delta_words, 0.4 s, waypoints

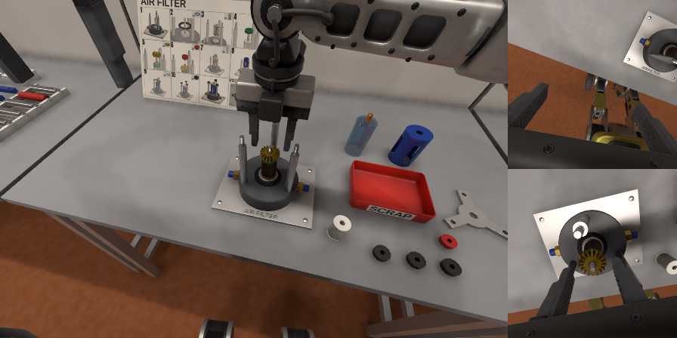R 32 274 298, 0 100 0, 98 0 -22, 50. L -204 111 233, 0 100 0, 100 0 -9, 110. Base. Head 5 50. Camera 425, 0 77 64, 100 0 0

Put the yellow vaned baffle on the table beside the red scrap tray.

R left 1 down 21 near 1 tipaway 0 B500500500 E500499
